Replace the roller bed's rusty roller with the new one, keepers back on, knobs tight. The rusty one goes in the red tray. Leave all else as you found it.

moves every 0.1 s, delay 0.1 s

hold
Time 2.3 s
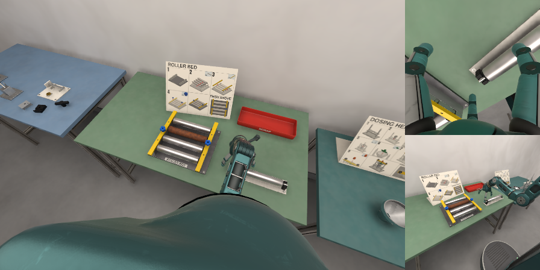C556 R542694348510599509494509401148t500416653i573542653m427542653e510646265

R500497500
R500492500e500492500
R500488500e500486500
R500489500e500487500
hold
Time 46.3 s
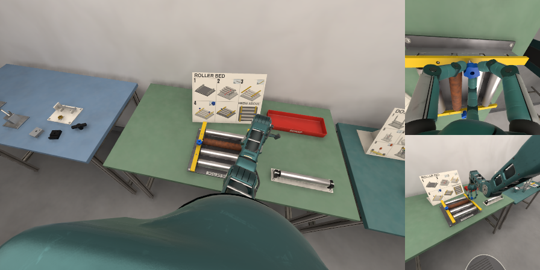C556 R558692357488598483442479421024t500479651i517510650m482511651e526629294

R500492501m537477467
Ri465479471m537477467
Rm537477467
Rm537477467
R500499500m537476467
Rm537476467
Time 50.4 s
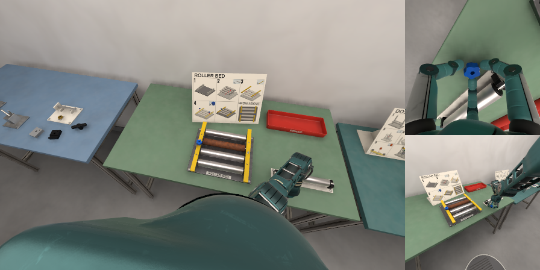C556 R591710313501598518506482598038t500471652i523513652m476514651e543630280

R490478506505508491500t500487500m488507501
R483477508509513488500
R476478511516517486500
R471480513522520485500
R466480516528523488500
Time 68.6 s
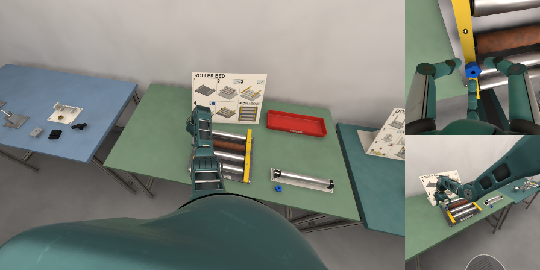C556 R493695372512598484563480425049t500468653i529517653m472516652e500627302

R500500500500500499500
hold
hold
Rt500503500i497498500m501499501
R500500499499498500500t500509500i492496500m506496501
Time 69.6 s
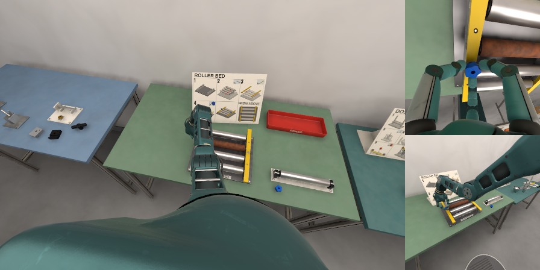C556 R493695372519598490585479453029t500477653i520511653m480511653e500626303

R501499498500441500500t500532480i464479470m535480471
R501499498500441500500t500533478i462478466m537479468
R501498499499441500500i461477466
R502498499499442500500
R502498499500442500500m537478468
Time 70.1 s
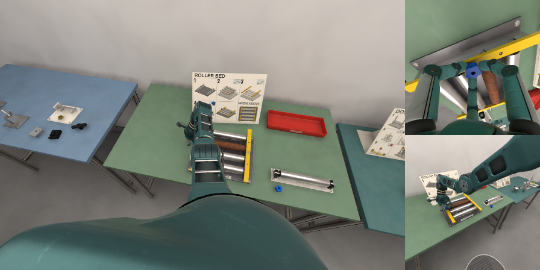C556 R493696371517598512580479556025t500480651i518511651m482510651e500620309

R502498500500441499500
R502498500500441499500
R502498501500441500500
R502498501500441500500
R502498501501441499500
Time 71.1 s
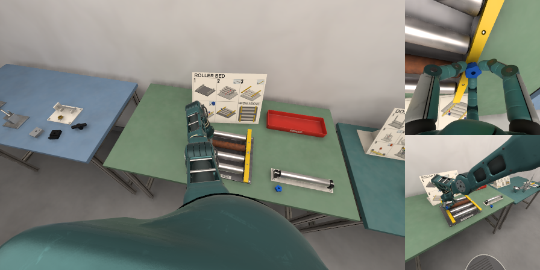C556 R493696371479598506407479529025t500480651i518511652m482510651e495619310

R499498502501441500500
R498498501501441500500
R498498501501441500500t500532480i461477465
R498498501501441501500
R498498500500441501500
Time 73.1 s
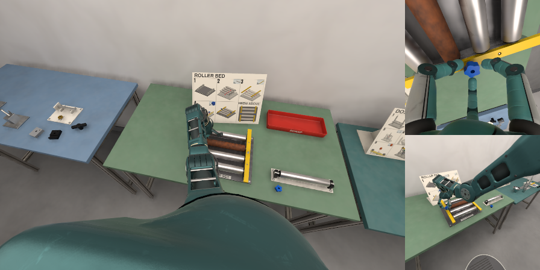C556 R493694372480598491412478458042t500471651i526515652m475515651e496626304

R500500499499559500500
R500500499500559500500t500499501
R500500499500559500500
R499499499499559500500
R499499499499559500500
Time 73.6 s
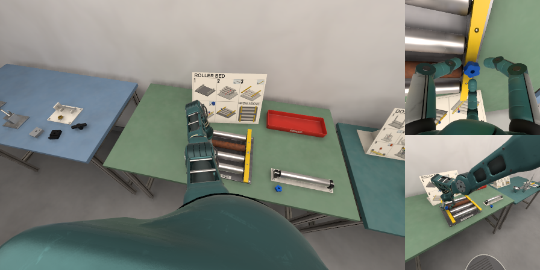C556 R493695371483598514424479562048t500467653i528516652m472516652e495619310

R499499499500559500500
R499500500500559500500
R499500500500559501500
R500500500500559501500
R500500500499558500500
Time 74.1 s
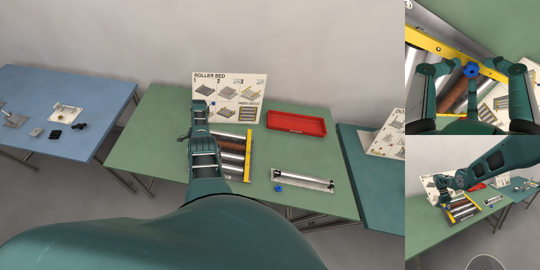C556 R493694371505598521523479595048t500467653i528516652m472516652e498615313

R500500501499559500500
R500500501500559501500
R500500501501559501500
R500500501500559500500
R500501501500559500500
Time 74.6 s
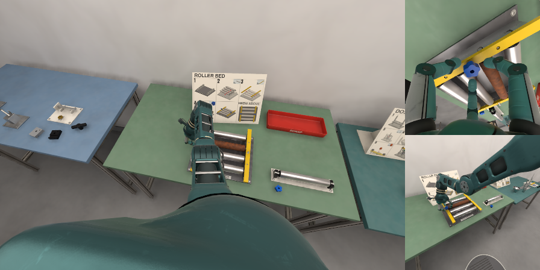C556 R493694372520598504596479521048t500467653i528516652m472516652e500621309

R501502501500559500500
R501502501501558500500
R500501501501555500500
R500501500500534500500
R500500500500512500500
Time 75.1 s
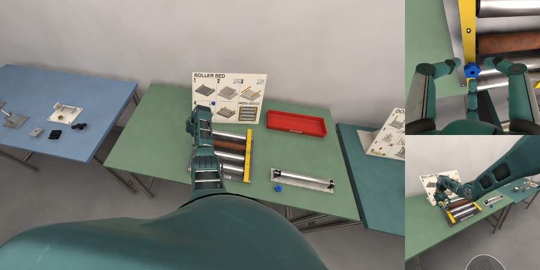C556 R493695372514598484566479428048t500467653i528516652m472516652e500627303

hold
hold
Rt500503500i498499500m502499500
R499500500501498499500t500509500i493496500m507496500
R499500500501493499500t500512500i490494500m510494500
R500500499500485500500t500512500i490494500m510494500
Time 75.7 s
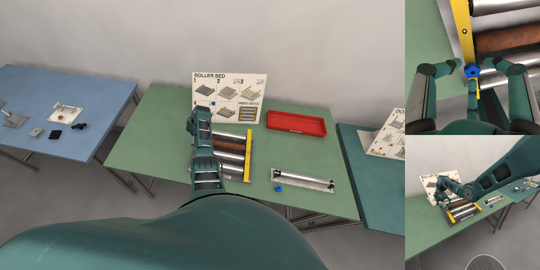C556 R493695372514598484563479425044t500470653i527515652m474515652e499627302

R500500498499467500500t500506500i494497500m504498500
R500500498499450500500t500500499i499499500m499500500
R501500498499443500500t500515493i484491492m517490491
R501500498500442500500t500527485i470483479m532481478
R501500498500441500500t500537477i461477467m541476466
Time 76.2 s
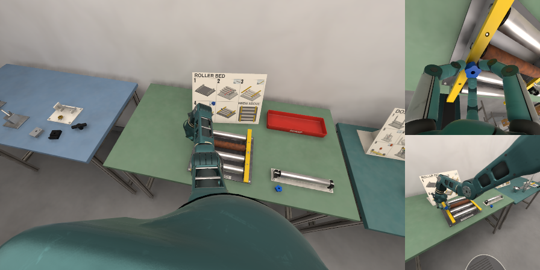C556 R493695372521598497596479483028t500477653i519511652m480511652e500624305

R501499498499441500500t500537476i461478466m541476464
R502499498499441499500
R502499498499441499500
R503499499500441499500m541476464
R503499499500441499500
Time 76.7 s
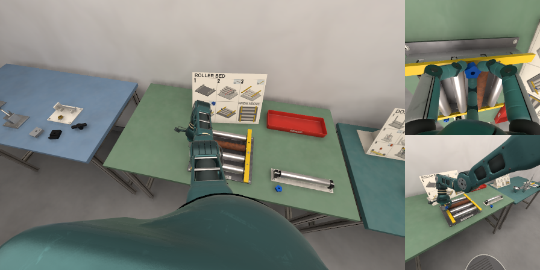C556 R493695371512598517557479579025t500479652i517510651m481511652e499617312

R503499500500441499500
R503499501500441499500
R503499501500442499500
R502499502501441499500
R502499502501441500500
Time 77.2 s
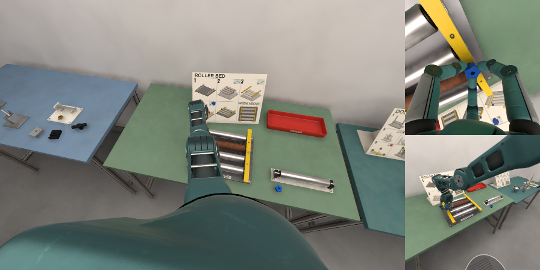C556 R493695371490598518454479586025t500479652i517510651m481511652e497615313

R502499503501441500500
R501499503501441500500
R500499503501441500500
R500499503501441500500i462478466m541475463
R498499503501441500500m541475463
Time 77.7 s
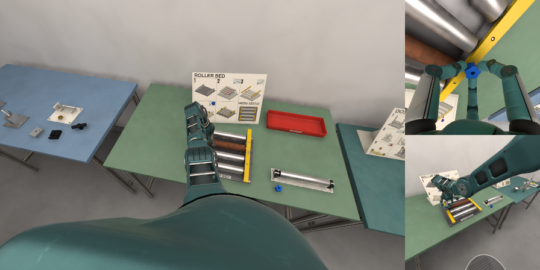C556 R493695371479598498402479496025t500479652i517510651m481511652e495622307

R498499502501441500500m541475463
R498499502500441501500m540475463
R497499501500441501500m540475463
R497499501501446500500m540475463
R498499501501466500500m540475463
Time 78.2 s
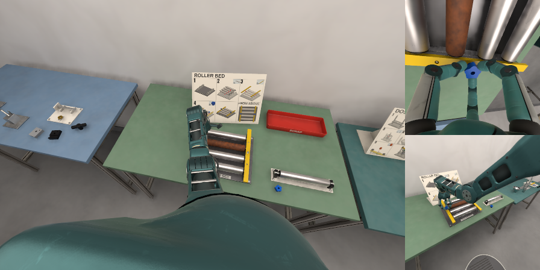C556 R493695372492598480461479410025t500479652i517510651m481511652e496627302

R499499500500488501500m540475463
Rm540475463
Rm540475463
Rt500528484i469482477m533479475
Rt500510496i488493494m513492494
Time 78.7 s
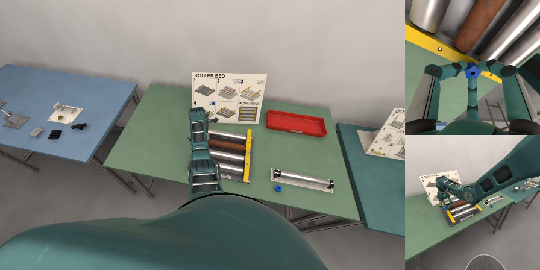C556 R493695372498598480490480403025t500479652i517510651m481511652e497629301

R499499500499502500500t500499500i500500501m500500501
R499500500499506500500t500499500i501500500m499500500
R500500500499513500500t500499499i501501499m499501499
R501500499499532500500t500498499i501500499m499501499
R501500498499550500500t500494500i504502499m496502499
R501499498500558500500t500491501i509505500m492504500
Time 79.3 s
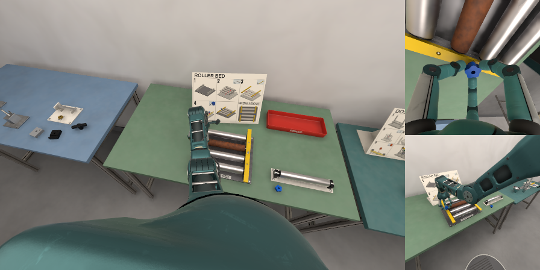C556 R493695372493598481466480408031t500477652i520512652m479512652e497628301

R501498498500560500500i510506500m493504500
R501499497499560500500i506504500
R501500498499559500500i502501500
R501501498499559500500
R500500499500559500500i499499501
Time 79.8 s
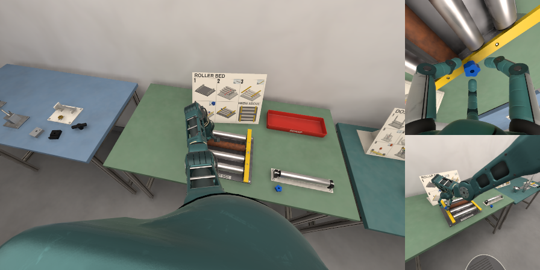C556 R493694372479598498403479489049t500468653i529517652m472516652e495623306

R500499499500559500500
R500500499499559500500
R499500499499558500500
R499499499500559500500
R499499500500559500500
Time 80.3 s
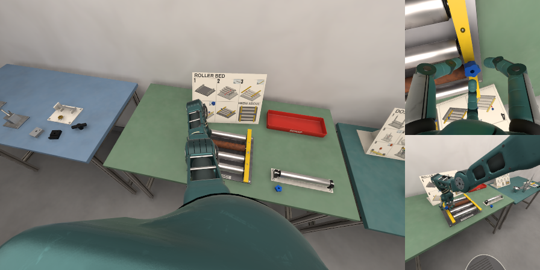C556 R493694371489598518448479583049t500468653i528516653m471517652e496616312

R499500500500559501500
R500500500500559501500
R500500500500559501500
R500500501500559501500
R500500501500559500500
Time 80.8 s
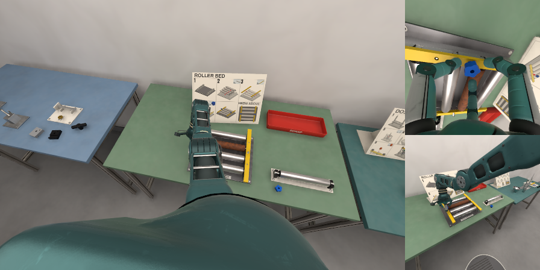C556 R493694372512598518552479583049t500468653i528516653m471517652e499617312

R500500501500559500500
R500500501501559501500
R500501501501559501500
R500502501500559500500
R501502501500559500500
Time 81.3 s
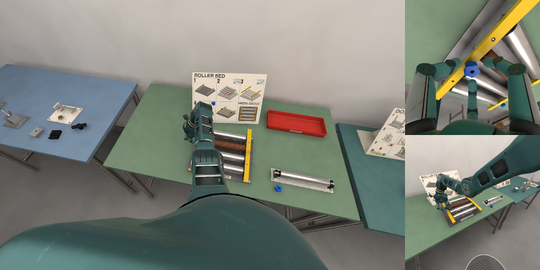C556 R493694372521598498597479489049t500468653i528516653m471517652e500624306

R501501501501555500500
R500501500501534500500
R499500500501511500500
hold
hold
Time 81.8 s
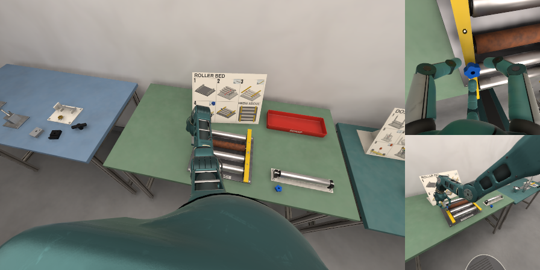C556 R493695372513598484563479425049t500468653i528516653m471517652e499627302

R500500499t500503500i497498500m502499500
R500500499499499500500t500509500i492495500m507496500
R500500499499494500500t500512500i489494500m510494500
R500500499500485500500t500512500i489494500m510494501
R500500499500467500500t500506500i495497500m509495500
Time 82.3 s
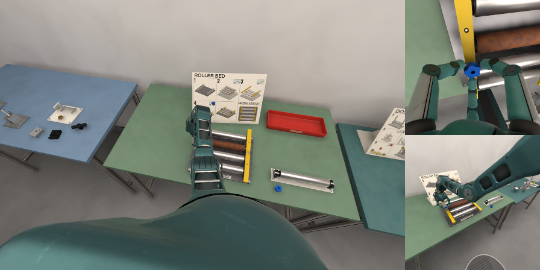C556 R493695372515598485568479430032t500477653i521512653m478513652e499627303

R500500498499451500500t500500499i500500499m502499500
R500501497499443500500t500515493i482490490m516491491
R501501498500441500500t500526486i469482479m528484480
R501500499500441500500t500531482i463479472m533481474
R502499499499441500500t500531481i462478470m535480472
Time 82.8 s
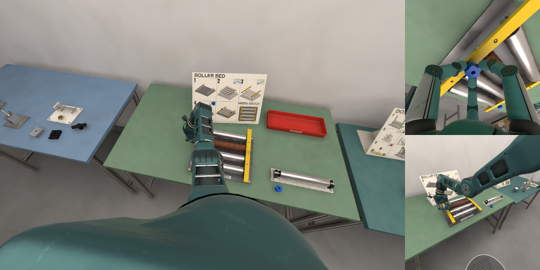C556 R493695371521598504596479516026t500479652i519511653m482510652e500623306

R502499499499441500500
R502499499499441500500t500531481i461477468m536479471
R503499500500441499500t500532481i460477467m537479470
R502499500500441499500t500532480i460477466m537479469
R502499501500441499500
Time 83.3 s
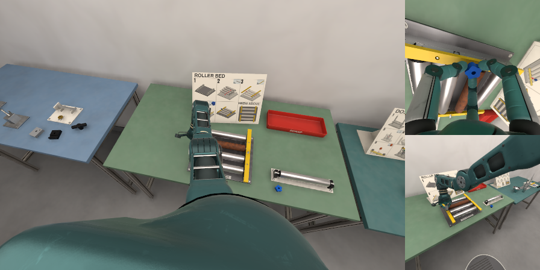C556 R493695371506598520528479594025t500480652i519511652m482510652e499616313

R502499501500441499500
R502499502500441499500
R501499502500441500500
R500499502500441500500
R500499502500441499500
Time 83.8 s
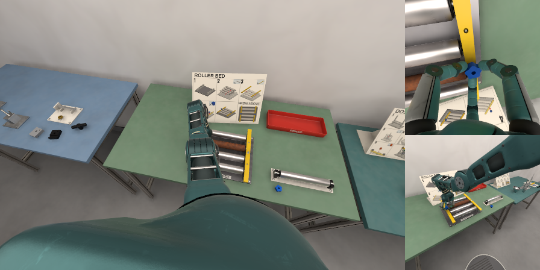C556 R494695371484598514428479566025t500480652i519511652m482510652e496616312

R500499502501441499500
R499500501501441500500
R498500501500441500500
R498501501500441500500
R498501500500441500500
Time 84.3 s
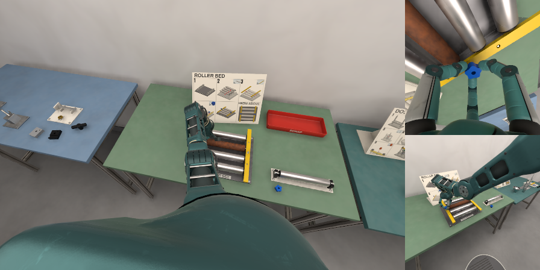C556 R493694372481598492409479464024t500480652i519511652m482510652e495623306

R498501500500442500500
R498501499500442501500m538479469
R498500499500445501500
R500497499501466501500
R500494499500488501500
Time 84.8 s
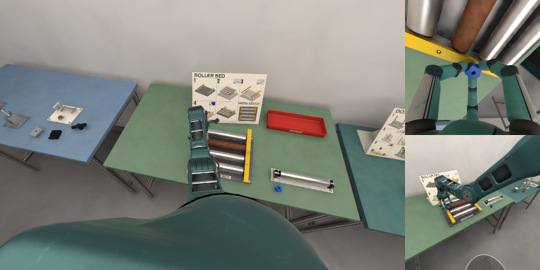C556 R493694372498598479485479403024t500480652i519511652m482510652e497628302

R500492499
R500491499t500532481m538480469
R500492499m538480469
R500492500m538480469
R500495500t500531481m538480469
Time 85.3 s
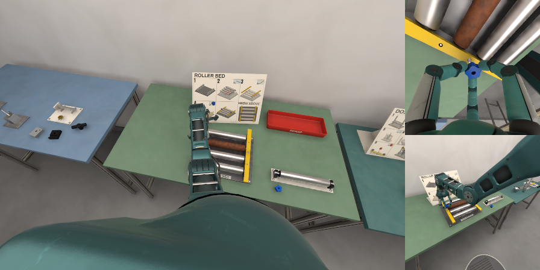C556 R493690372498598479489479403024t500480652i519511652m482510652e498628301

Rm538480469
Rm538480469
Rm538480469
R498500499501502500500t500529483i462478470m536481472
R488501494504510499500t500524488i468481478m530485480
R475503487508520499500t500518491i474485483m525488485
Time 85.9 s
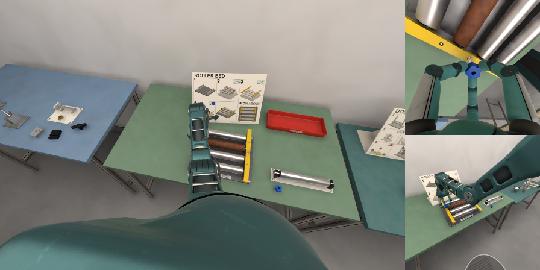C556 R492689371497598480486480403025t500480652i519511652m482510652e497629300

R464505481515528500500t500516493i477487487m521491488
R458506478521534501500t500514494i480488489m519492490
R455509476520536503500t500512495i482489490m517493491
R455512477515537505500t501511495i483490491m516494492
R453516479503538508500t501511496i484491492m515495493
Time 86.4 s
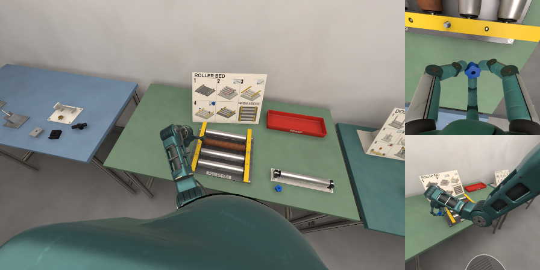C556 R471693362493599514434506425026t500479652i519511653m481511652e489640281

R452520481492538510500t501510497i485491493m514495494
R458520485484532509500i486491493m513495494
R465519487481526509500m513496494
R474519490483521508500t501509496i486492493m512496495
R485520493490513505500m512496495
